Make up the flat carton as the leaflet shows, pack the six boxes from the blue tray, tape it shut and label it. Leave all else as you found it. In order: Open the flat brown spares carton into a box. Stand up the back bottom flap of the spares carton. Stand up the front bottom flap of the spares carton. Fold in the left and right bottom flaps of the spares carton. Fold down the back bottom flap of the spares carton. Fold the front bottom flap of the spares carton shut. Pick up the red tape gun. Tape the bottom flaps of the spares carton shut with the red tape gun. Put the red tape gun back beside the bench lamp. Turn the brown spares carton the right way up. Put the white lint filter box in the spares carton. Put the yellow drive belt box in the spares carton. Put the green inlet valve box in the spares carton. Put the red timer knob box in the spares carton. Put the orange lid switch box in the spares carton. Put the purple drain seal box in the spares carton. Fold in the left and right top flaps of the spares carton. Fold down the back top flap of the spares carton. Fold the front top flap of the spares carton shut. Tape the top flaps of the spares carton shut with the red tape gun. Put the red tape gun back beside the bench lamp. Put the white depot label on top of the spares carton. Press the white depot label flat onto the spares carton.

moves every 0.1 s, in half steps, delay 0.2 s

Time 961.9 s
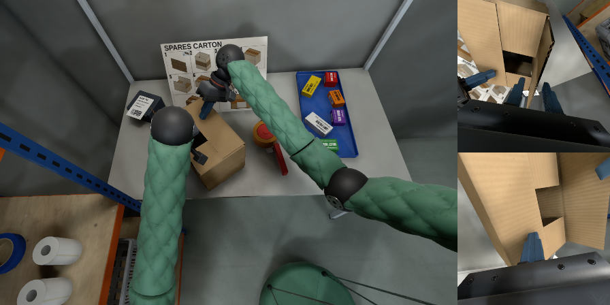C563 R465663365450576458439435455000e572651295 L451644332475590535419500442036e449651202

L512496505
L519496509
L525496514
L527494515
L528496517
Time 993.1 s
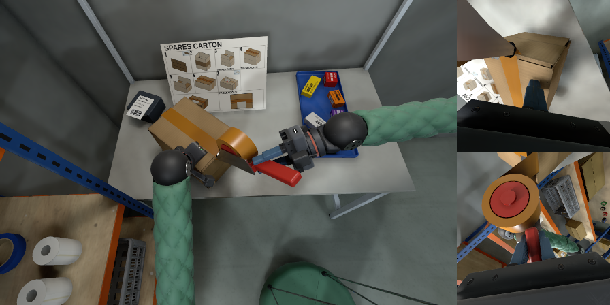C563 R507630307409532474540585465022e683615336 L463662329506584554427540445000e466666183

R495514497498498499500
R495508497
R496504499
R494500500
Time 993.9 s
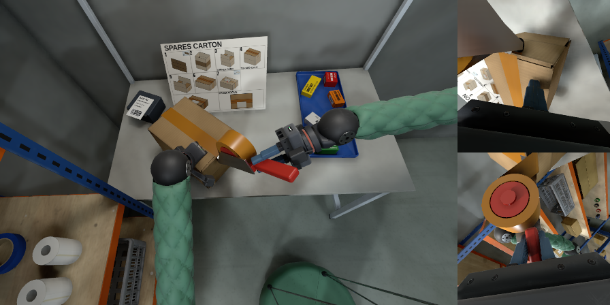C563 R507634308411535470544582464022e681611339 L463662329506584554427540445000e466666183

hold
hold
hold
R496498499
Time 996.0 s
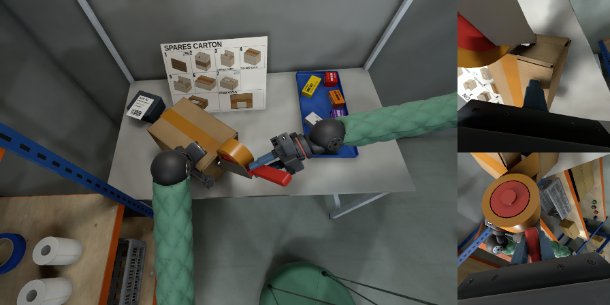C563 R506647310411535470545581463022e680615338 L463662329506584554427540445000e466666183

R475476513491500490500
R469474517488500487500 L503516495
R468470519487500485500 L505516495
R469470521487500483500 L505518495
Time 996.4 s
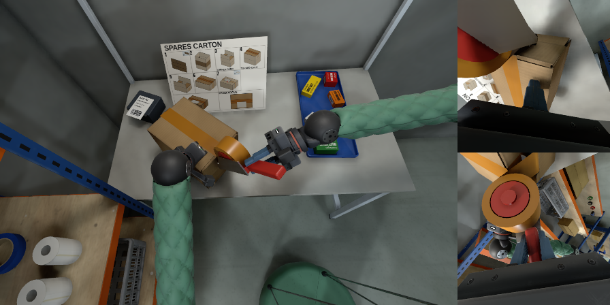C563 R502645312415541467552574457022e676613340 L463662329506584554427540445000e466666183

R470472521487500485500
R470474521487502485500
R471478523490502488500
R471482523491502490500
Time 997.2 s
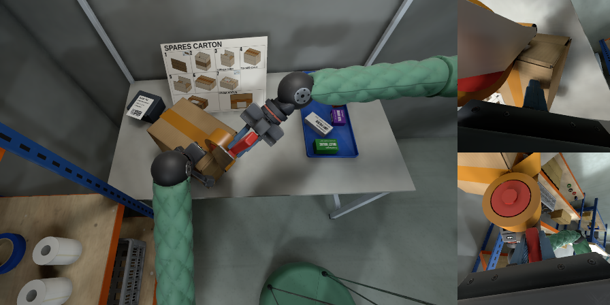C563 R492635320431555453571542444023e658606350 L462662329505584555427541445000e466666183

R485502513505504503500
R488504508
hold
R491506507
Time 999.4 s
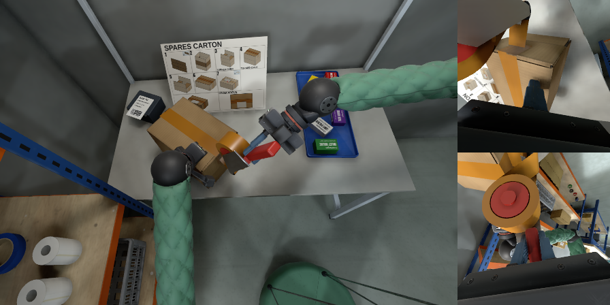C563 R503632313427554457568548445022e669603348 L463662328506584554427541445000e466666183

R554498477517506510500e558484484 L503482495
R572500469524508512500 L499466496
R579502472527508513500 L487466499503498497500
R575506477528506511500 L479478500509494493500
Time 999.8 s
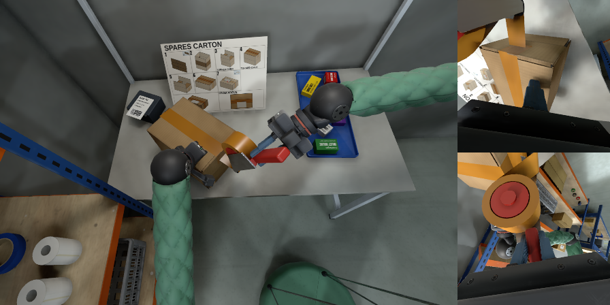C563 R509633311424554464564555447022e677601346 L463661328506585553427540445000e465665183

R557512488530502504500 L469490500510492491500
R544516500530500496500 L461496503512492490500
R534522511531498493500 L459502503512492490500
R533526516531498493500 L463502502512492490500
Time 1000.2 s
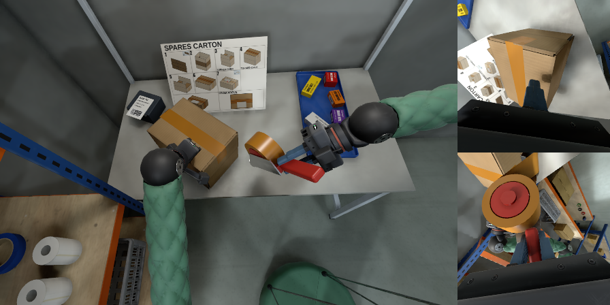C563 R525634307419554479558569457022e694599339 L459656329508582557431546444000e465665183

R534526517531498493500 L465500501512492490500
R533524516533498493500 L465496501512490492500
R528528517533498491500 L465494501512490492500
R520534521530498488500 L465496500512492490500
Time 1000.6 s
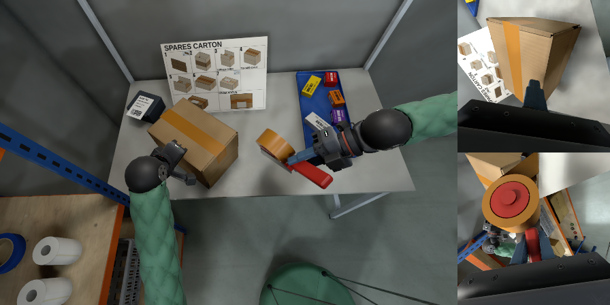C563 R533640311422562491562574474022e700597336 L451657330510576564438555444000e467666181

R512540528527498484500 L461500501510492491500
R505542532528498482500 L461502501512492490500
R500542531526498480500 L465502501512492492500
R500544531526498480500 L469506500512492492500
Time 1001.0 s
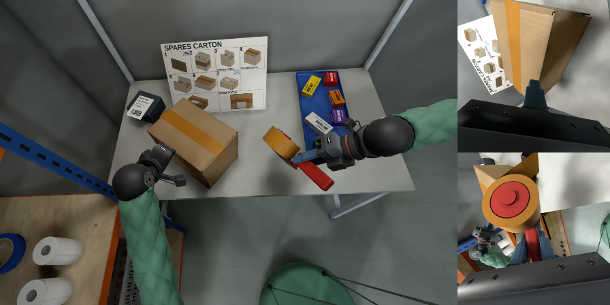C563 R538648317429570505570571491022e700597335 L443656331510570571446564446000e469667179

R499542534528496480500 L482518501510492491500
R499540534528498480500 L492530500510492491500
R499540534526498480500 L498538501510492493500
R499540534526498480500 L502538499510492493500
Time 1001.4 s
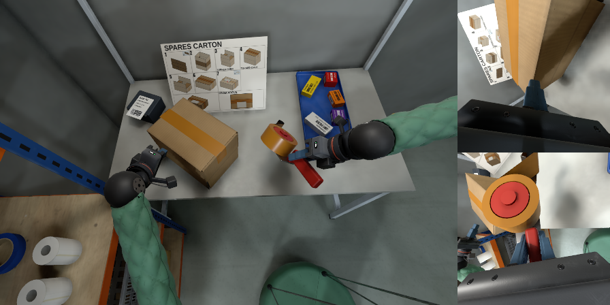C563 R537660326442579520581558507022e692602338 L437660332510562578454573449000e474670177

R498544536525498478500 L502540501510492493500
R494546539525500478500 L501540502510494493500
R495552543525500477500 L502540501507494494500
R496556545523500477500 L504536501503496497500
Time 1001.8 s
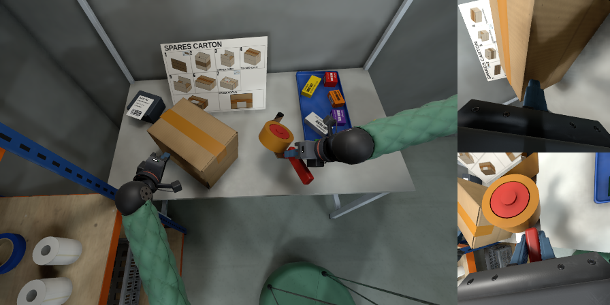C563 R537668333453582532588545516022e686606340 L437667332509556582460578451000e480672175

R496560547523502477500 L507534504
R496558545523502477500e439524511 L505526505502500499500
R494560545522502475500 L502520501
R494562545522502475500 L499514498
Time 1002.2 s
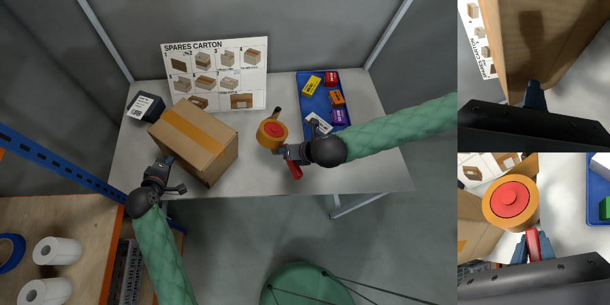C563 R536682343468583546595525521022e676611341 L438676334509553584464581453000e484674174

R496566537519500480500 L499504498
R497566528515500486500
R499550513508500492500
R501532502
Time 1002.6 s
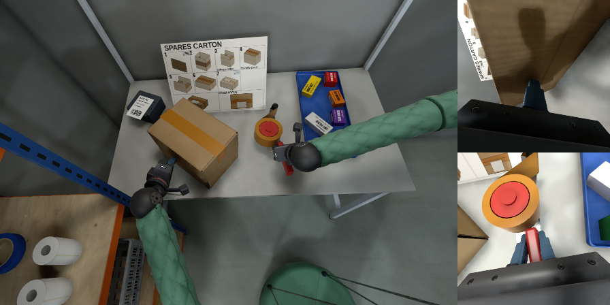C563 R535697353483580558597504522022e664616343 L438680334509553585464581453000e485674174

R499518496
R499510496
R501506496
R501506498
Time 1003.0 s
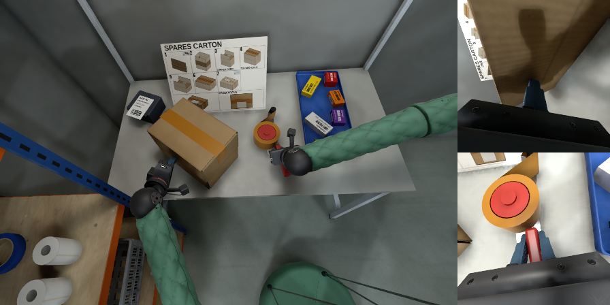C563 R535706355487579560597500522022e661620341 L438680334509553585464581453000e485674174

R499502498504502501500
hold
hold
hold
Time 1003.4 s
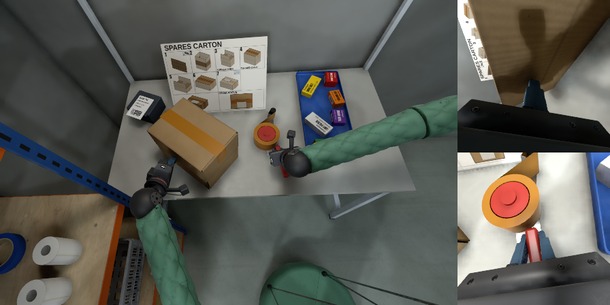C563 R535707355487578561598500521022e660621341 L438680334509553585464581454000e485674174

hold
hold
L499498496
hold
L499498496
hold
hold
R500502500500500500530
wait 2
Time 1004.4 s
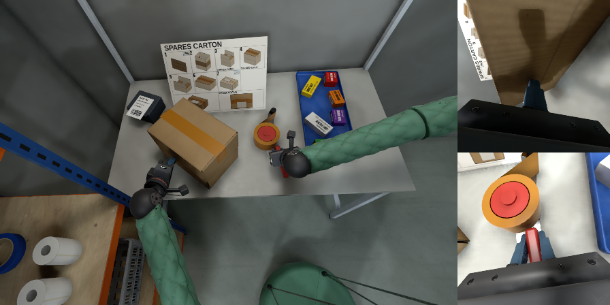C563 R535707355487578561598500521022e660621341 L438680334509553585464581453000e485674174

hold
hold
R501496496
hold
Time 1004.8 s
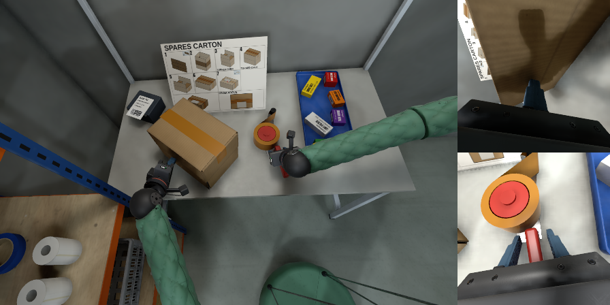C563 R535708356487579561598499521052e660621341 L438680334509553585464581453000e485674174

hold
hold
hold
hold
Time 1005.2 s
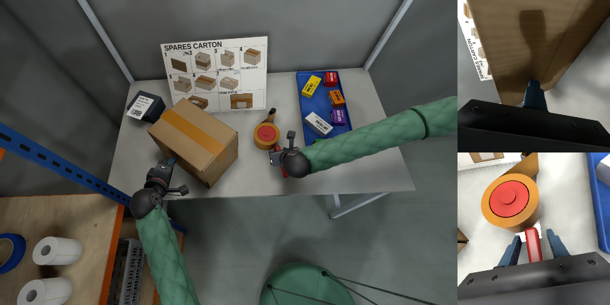C563 R535708355487578561598500521052e660621340 L438680334509553585464581453000e485674174

R500480494
R501462487
R501440483
R498426480498500501500
R485436492487506504500
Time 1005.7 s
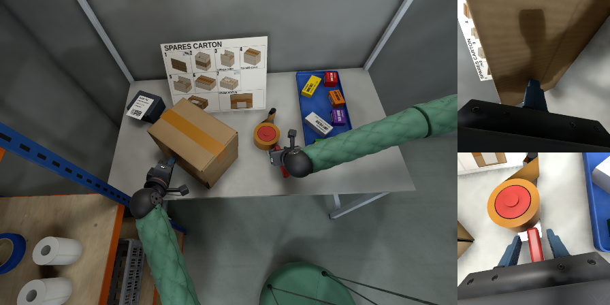C563 R535702354487578561598500521052e661620341 L438680334509553585464581453000e485674174

R472454504474514505500e478482517
R464462512471516506500
R461464515471516506500
R463464515469516507500
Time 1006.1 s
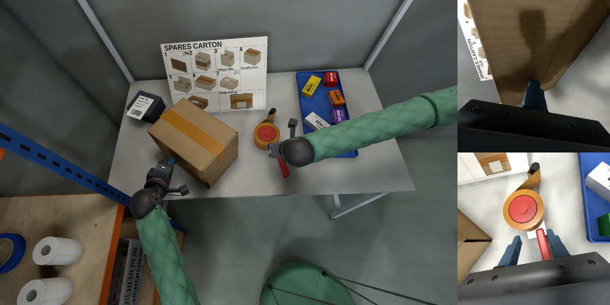C563 R531690353488585551599505515052e661616344 L438680334509553585464581453000e485674174

R463462515469518507500
R464464514471516506500
R464462512471516508500
R464464514469516509500
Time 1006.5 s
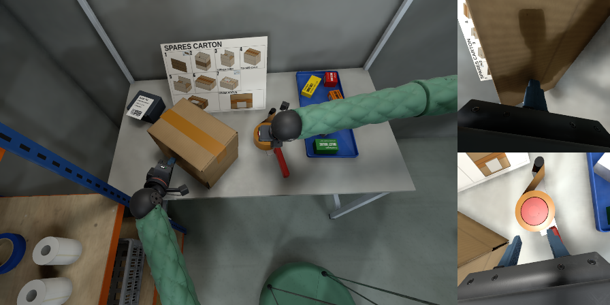C563 R522683357489595530599512499052e654614347 L438680334509553585464581453000e485674174

R463466517469516507500
R460470520471516506500
R456480523471516508500
R456488527471516508500
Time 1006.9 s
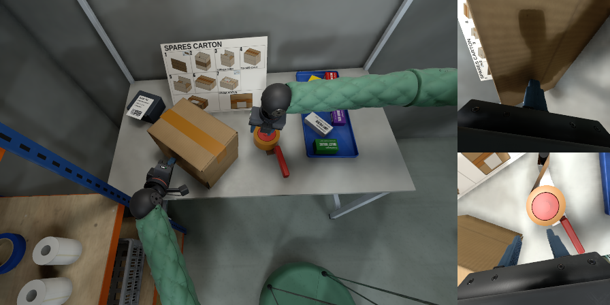C563 R515677361487598511598515485052e650613348 L438680334509553585464581453000e485674174

R454492528471516506500
R452494528471516506500
R450494529471516508500
R452494530471518508500
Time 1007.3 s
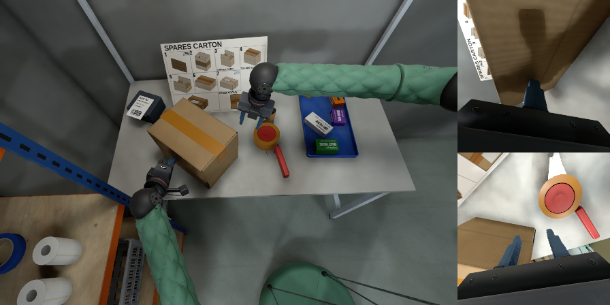C563 R504675368481598488594514468052e639616348 L438680334509553585464581453000e485674174

R450494531471518508500
R452492530471516508500
R453492532471516508500
R453492532471516506500
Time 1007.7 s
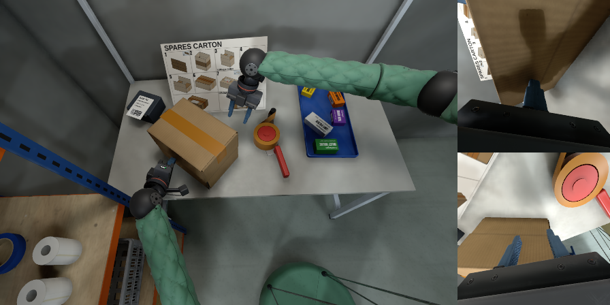C563 R493674375473591470588510454052e627618347 L438680334509553585464581453000e485674174

R452494528471516506500
R450494522471516508500
R453500511475516507500
R458508491485510504500
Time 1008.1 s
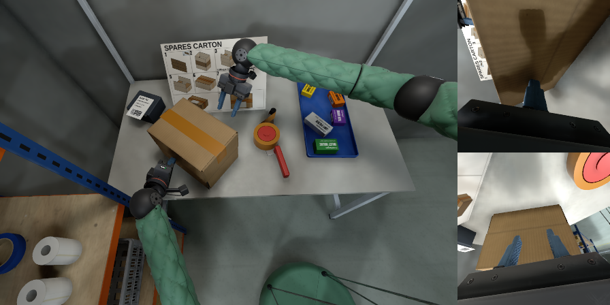C563 R484674381466582455582503443052e617619345 L438680334509553585464581453000e485674174

R463516473 L501496498
R473516470e462502492
R484512480
R493504490
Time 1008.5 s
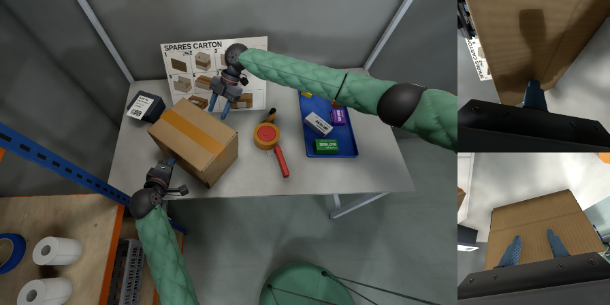C563 R474677378461577449579499439052e607622342 L438680334509553585464581454000e485674174

hold
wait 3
R504496499
R506496498
hold
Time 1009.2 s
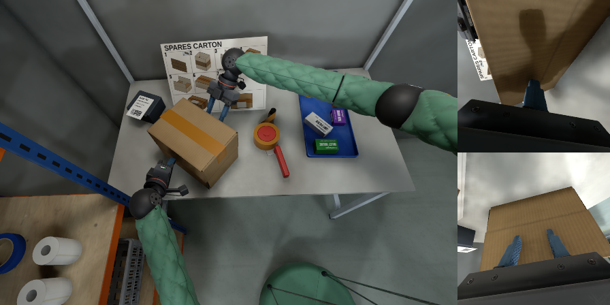C563 R473678376461577449579500439052e605622341 L437680334509553585464581454000e485674174

R502496499
R502496499
hold
R501496498500500500528
R498496494 L502496501
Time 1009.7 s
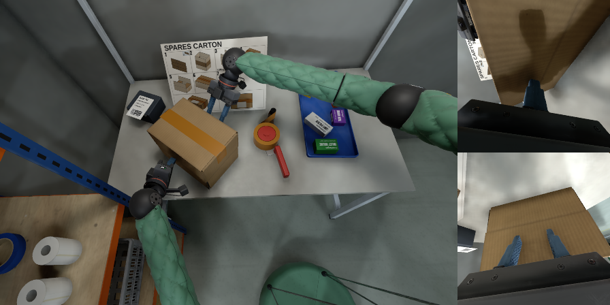C563 R473678376461577449579500439052e606622341 L438680334509553585464581454000e485674174

R498496492 L505496505
R497498490 L508496506
R495498489 L508498506
R493496490 L508498506
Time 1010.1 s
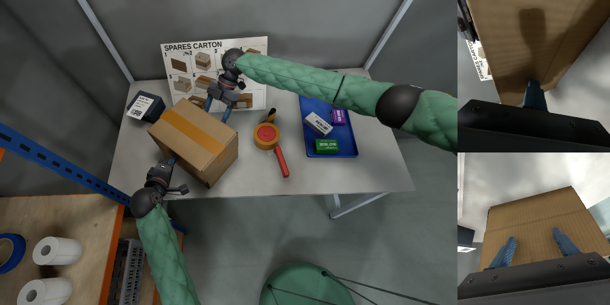C563 R473678375461577449579500439080e606622341 L438680335509553585464581454000e485674174

R495496489 L508498506
R495496489 L508498506
R494498487 L508498508
hold
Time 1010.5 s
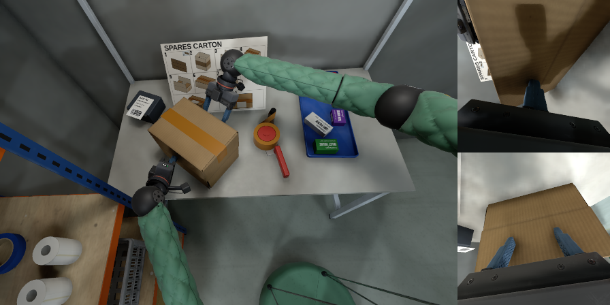C563 R472678374461577450579499439080e605623341 L439680336509553585464581453000e486674175

hold
R495488489 L508488506
R495476491 L507476504
R497460490498500501500 L507460504
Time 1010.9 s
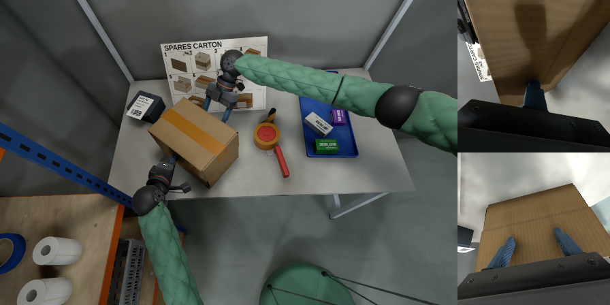C563 R472678374462578450579499439080e605623341 L439680336508553584464581453000e486674176

R497450488494500500500 L507450504
R495444489487500497500 L508444506
R495446489481500493500 L508442506
R495452489474502491500 L506450507
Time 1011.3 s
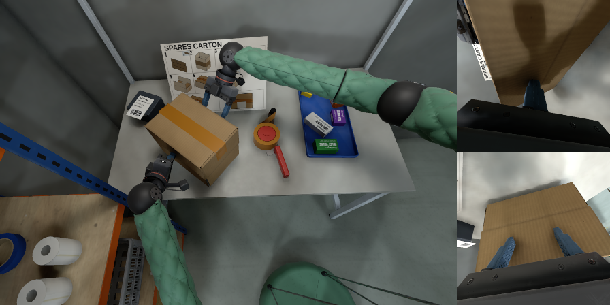C563 R472670374462577448579497438080e606621343 L439672336508553584464580453000e485674176

R495464489470502488500 L506462507502502499500
R497474490467504486500 L508470506502504499500
R499480488467506486500 L510476506
R501484487468508488500e448486494 L510480506502504499500
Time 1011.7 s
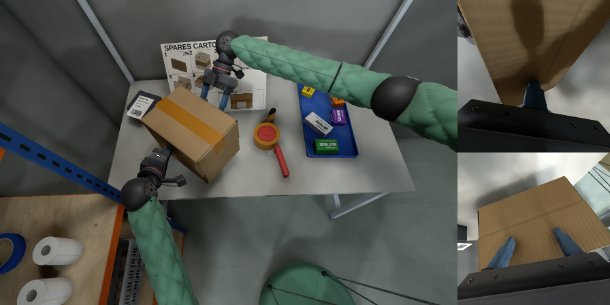C563 R472661374468569435577479439080e601617344 L439663336508553584464580453000e483673178

R503484489468508488500 L512482505
R503486489469510486500 L510482506502504499500
R501488487469510486500 L510486506
R501490487469512486500 L508488506502504499500
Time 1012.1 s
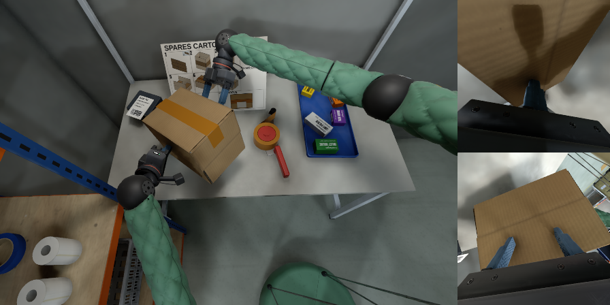C563 R473658373470554421569454443080e593615343 L440660336510553584463580454000e480672179

R503490487469512486500 L508490506502504499500
R503494487471512485500 L508492508502504499500
R503494489471514487500 L510494507502504499500
R504496486471514485500 L510494507502504499500
